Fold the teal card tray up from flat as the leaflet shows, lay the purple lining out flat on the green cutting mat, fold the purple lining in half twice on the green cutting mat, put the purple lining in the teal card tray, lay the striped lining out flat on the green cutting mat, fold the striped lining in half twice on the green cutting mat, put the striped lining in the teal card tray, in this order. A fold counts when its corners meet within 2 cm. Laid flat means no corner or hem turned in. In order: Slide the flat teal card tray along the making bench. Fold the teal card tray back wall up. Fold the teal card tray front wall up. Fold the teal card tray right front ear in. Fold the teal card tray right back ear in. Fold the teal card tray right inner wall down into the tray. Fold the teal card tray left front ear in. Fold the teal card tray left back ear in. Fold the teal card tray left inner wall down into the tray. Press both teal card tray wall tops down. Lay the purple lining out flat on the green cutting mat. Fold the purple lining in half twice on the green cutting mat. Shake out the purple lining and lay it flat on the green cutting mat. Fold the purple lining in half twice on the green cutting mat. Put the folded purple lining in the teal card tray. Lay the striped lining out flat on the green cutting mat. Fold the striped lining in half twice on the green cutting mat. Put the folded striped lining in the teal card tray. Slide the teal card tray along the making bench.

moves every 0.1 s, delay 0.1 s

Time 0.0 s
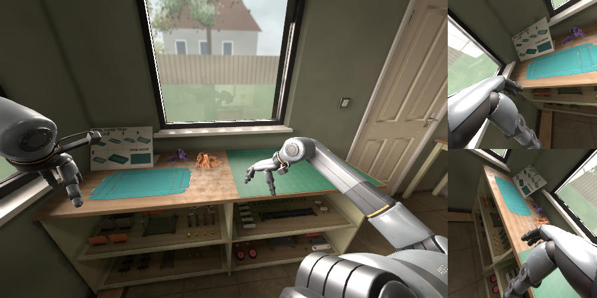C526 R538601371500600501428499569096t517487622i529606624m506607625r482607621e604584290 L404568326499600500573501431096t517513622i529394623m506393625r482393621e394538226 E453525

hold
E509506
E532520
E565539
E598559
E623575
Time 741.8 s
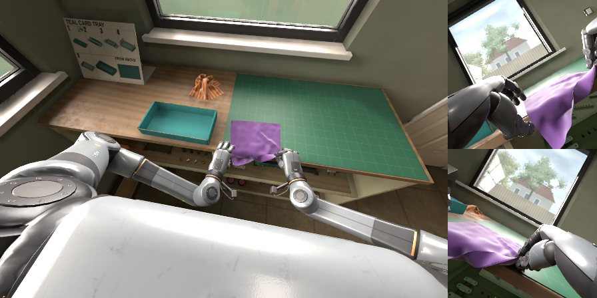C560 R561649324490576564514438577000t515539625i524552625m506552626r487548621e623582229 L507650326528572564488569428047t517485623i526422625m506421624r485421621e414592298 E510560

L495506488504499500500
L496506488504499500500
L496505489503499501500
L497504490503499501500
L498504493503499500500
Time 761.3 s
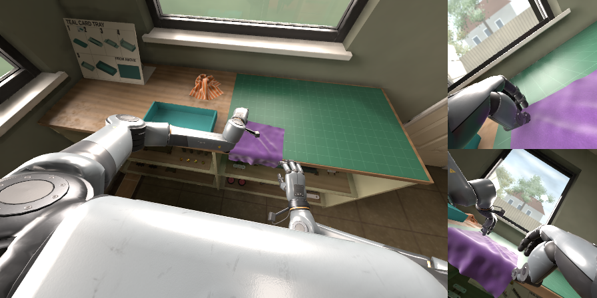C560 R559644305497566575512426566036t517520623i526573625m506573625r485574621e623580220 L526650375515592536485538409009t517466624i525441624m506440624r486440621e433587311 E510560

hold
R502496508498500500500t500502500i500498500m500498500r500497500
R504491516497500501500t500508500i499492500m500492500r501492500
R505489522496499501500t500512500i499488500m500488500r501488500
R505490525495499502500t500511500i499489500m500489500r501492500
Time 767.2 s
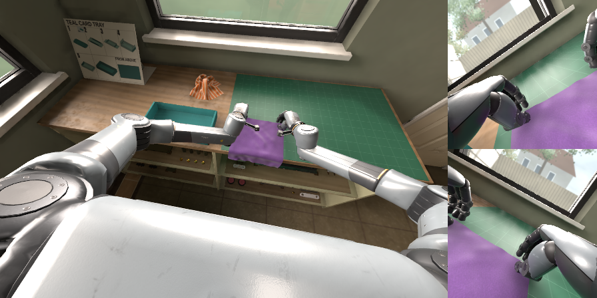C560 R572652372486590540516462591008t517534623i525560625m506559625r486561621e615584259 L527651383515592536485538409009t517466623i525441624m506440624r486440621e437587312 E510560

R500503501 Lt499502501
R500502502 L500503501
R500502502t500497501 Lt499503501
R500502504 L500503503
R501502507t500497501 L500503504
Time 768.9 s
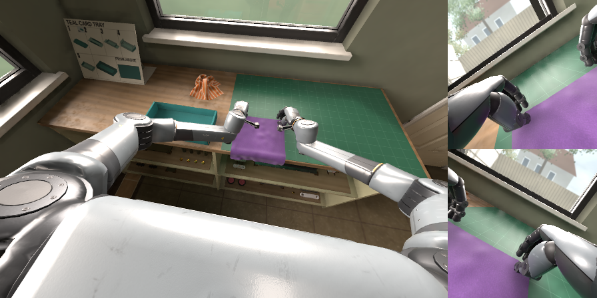C560 R573651378486590540516462591009t517533624i525560625m506559625r486561621e613584263 L527651386515592536485538409011t517467623i525441624m506440624r486440621e438587312 E510560

Rt500499500
L500502501
Lt500501500
R501502502 L500502502
R501502504t500498500 L500502503t500501500
R501502505 L501502505
R501501507 L501501507
R501501508 L501501509
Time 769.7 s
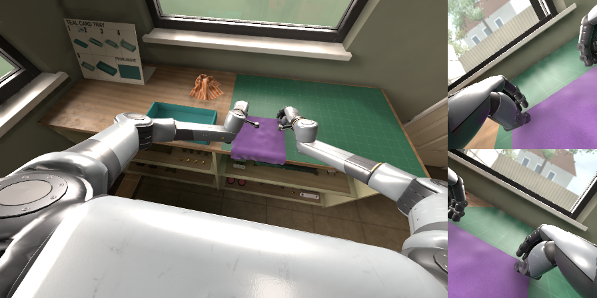C560 R574651379486590540516462591009t517534624i525560625m506559625r486561621e612585264 L528651387515592536485538409009t517466624i525441624m506440624r486440621e439587312 E510560

R502501510 L502500510
R502500510 L502500510
R502500510 L502500510
R502499509t499499500 L501499510
R501499510 L502499509
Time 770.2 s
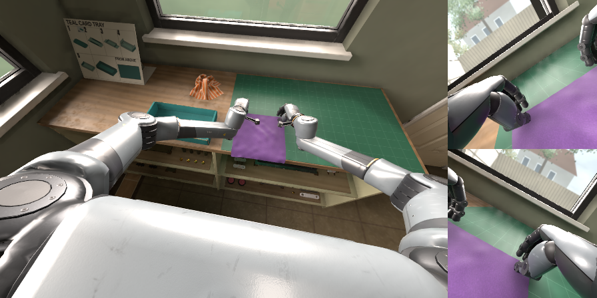C560 R575651384486591540516462591010t517533624i525560625m506559625r486561621e610585267 L528650392515592536485538409010t517467624i525441624m506440624r486440621e442587313 E510560

R501499510 L502499510t499500500
R501500509t500501500 L502500510t500499500
R501501509 L501501509
R501501509 L501501508
R501502508 L501502507
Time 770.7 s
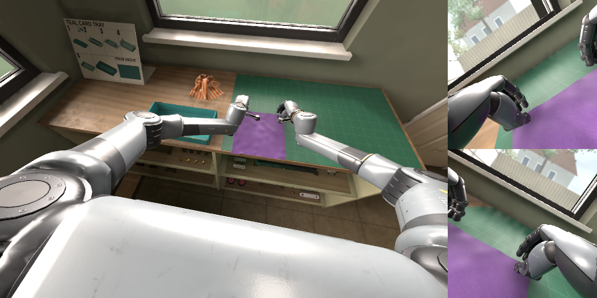C560 R575651389486591540516462591009t516533624i525560625m506559625r486561621e607585270 L529650397515592536485538409010t517466624i525441624m506440624r486440621e445587313 E510560

R501501505t501500500 L501503506
R501500502 L501503504
R501501501
R500501501 L500502500t500502500
Rt499500500
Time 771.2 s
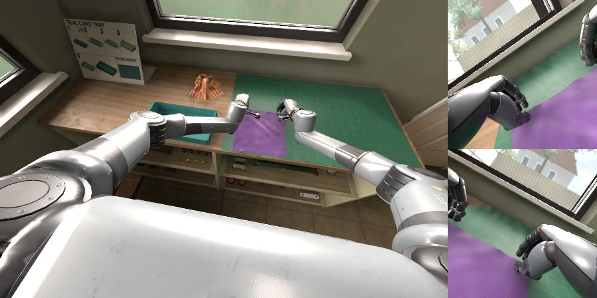C560 R576651391486590540516462591009t517534624i525560625m506559625r486561621e606586271 L530651400515592536485538409008t517465623i525441624m506440624r486440621e448587313 E510560

hold
hold
R500495498 L499496497t500503501
R499490495t500499500 L499490494
R498487489 L498487489
R497488483501500499500 L496487482501500499500t500499500
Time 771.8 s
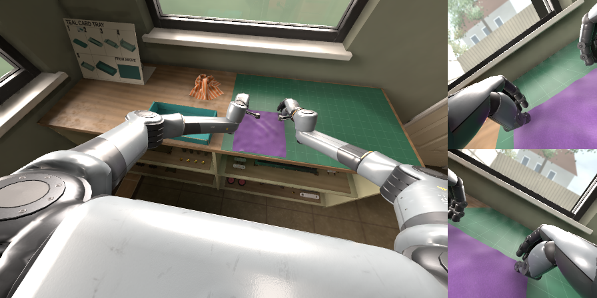C560 R575649389486590540516462591009t517534623i525560625m506559625r486561621e609583269 L529648397515592536485538409011t517467624i525441624m506440624r486440621e444586313 E510560

R497489476502500499500 L495488475
R496491471502500499500 L495490471502501499500e477499498
R495493468502500498500e516494478 L494493468502501499500
R495495467502501498500 L493496466502501499500
R495497466502501499500 L493497465502500499500
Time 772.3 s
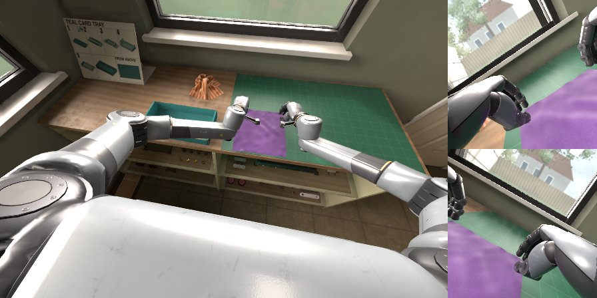C560 R574643375489589544516458590009t517534623i525560625m506559625r486561621e617580258 L526643383517591539485541410009t517466624i525441624m506440624r486440621e431586311 E510560

R495500465502500499500 L493499464502500498500
R495502465502500499500e509497477 L494501464502501498500e483505491
R495505465502500499500 L494504465502501499500
R494507467502500499500 L494506467502501498500
R495509470 L494509469
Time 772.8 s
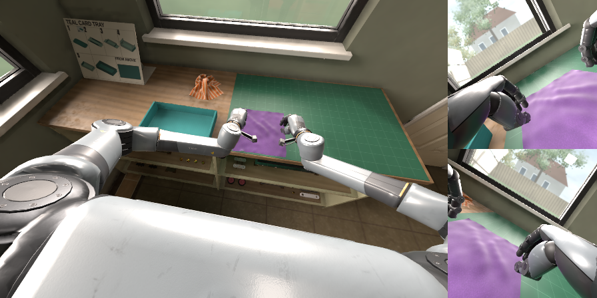C560 R571644358491588547516455588009t517534623i525560625m506559625r486561621e621580247 L523643366520588542485545412009t517466624i525441624m506440624r486440621e424589307 E510560

R496510475501500499500 L496510474501500499500e493507492
R497511480 L497512479501500499500
R498512487 L498513486
R498512492500500500500e498504497 L498512492
R498508496 L499508496
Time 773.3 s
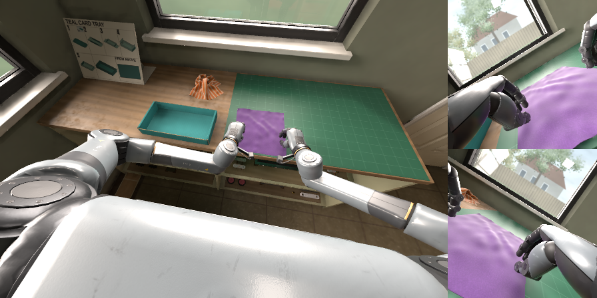C560 R569649345492587549515453587009t517533623i525560625m506559625r486561621e622582239 L521649352522587544486547413009t517466624i525441624m506440624r486440621e421594301 E510560

L500503499
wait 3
R500501501
L500501501
R500502500 L500502501t499501500
Rt500500501
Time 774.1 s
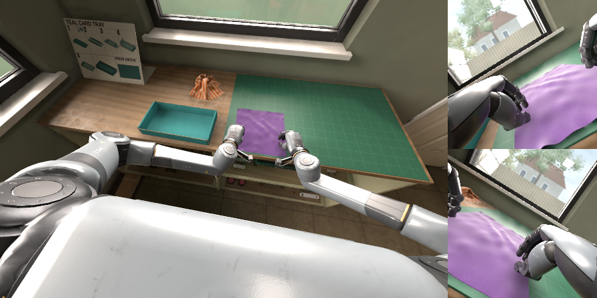C560 R569651345492587549515453587009t517534623i525560625m506559625r486561621e622583239 L521650352522587544486547413009t517465624i525441624m506440624r486440621e421594301 E510560

Rt500499501
L500502500
R500501499 L500502499t499503500
R500502496t500497501 L499502497
R499502494 L499502495
R498503492t499495501 L499502493t500504501
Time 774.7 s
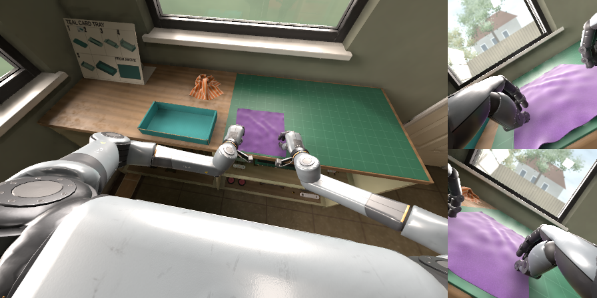C560 R569651344492587549515453587006t517537623i525560625m506559625r486561621e622583238 L521651351522587544486547413007t517464623i525441624m506440624r486440621e421594301 E510560

R498503491 L499503492t500505501
R498504490t499493501 L498504492t500506502
R498505490 L498504492
R498505490t498491502 L498505492
R498505490t498489502 L499505491t499509502
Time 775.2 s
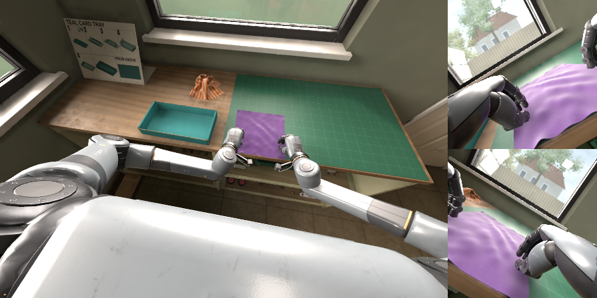C560 R568652339492587549515452587004t518539622i525560625m506559625r486561621e622583235 L520651347523587544486548413005t518462622i525441624m506440624r486440621e420596299 E510560

R498506490t498488502 L499505491t498511503
R499506491t498487503 L498505492t498513503
R499506492t498485503 L498506494t498514503
R499506494t497484504 L499506496t497515503
R500507496t497483504 L499506497t497516503
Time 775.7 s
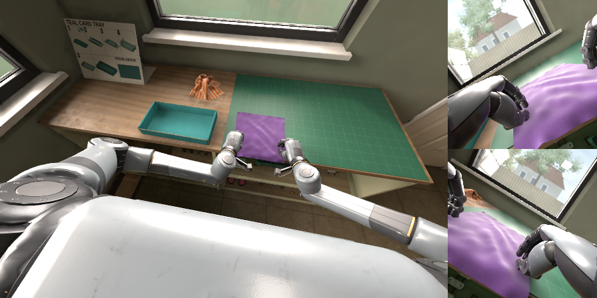C560 R567652335492587549515452586003t518540622i525560625m506559625r486561621e623583233 L520651344523587544486548413004t518461622i525441624m506440624r486440621e419597298 E510560

Rt497482504 Lt497518504
R501506498t497480504 Lt497519504
Rt497479503 Lt497520504
Rt497478503 Lt497521503
Rt497478503 Lt497521503
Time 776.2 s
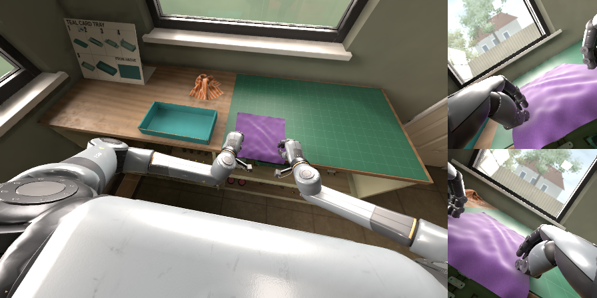C560 R567652334492586550515452586005t518538622i525560625m506559625r486561621e623582233 L520651343523587544486548413005t517462622i525441624m506440624r486440621e419597298 E510560

Rt497478503 Lt497522503
Rt496477503 Lt497522503
R500508499499500500500t496477503 Lt497523503
R500506499t496477503 L499505499
R501502498t496476503 L499501499t497523503
R501497496 L498497497t497522503
R500494493500500500500t497480502 L498494494500500501500
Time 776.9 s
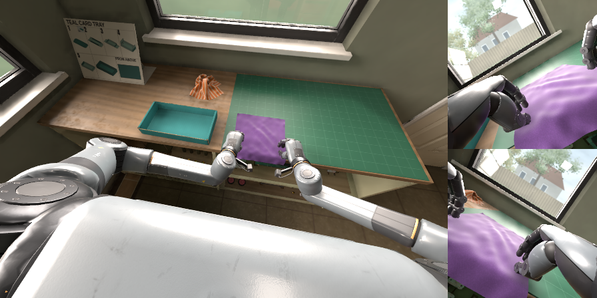C560 R567650334492587549515452586016t516527625i525560625m506559625r486561621e623581232 L519649342523587544486548413016t516473625i525441624m506440624r486440621e418596298 E510560

R499494488503500499500t498486501 L497493489503500500500t497514501
R499494482506500499500t499493501 L496492483507501499500t498507500
R499494478509500499500t500500501 L494493478509501498500t500499500e494502493
R498495475510500499500t502511499 L493494476510500498500t502487499
R498499476510500499500t502515498 L494498476509500498500t503483498
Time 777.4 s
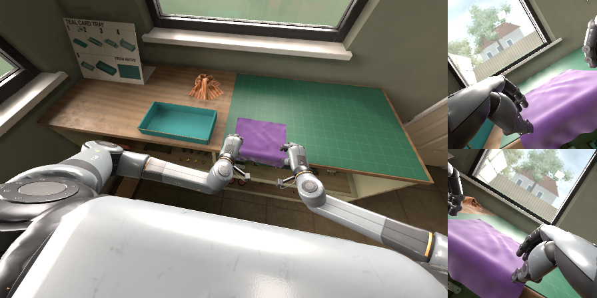C560 R566646325494581558514444581027t514516626i525560625m506559625r486561621e624579226 L517645334524582552486556419027t514483626i525441624m506440624r486440621e415597295 E510560

R498502478510499500500t502514498e500499491 L494502477509501497500t502486498
R499505480510498500500t501509498 L494505480509502497500
R500508482510498500500t501505499 L494508483509502497500t500496499
R500511483509498501500 L495510485509502497500e502505495
R500512485509498501500 L496512486509502496500
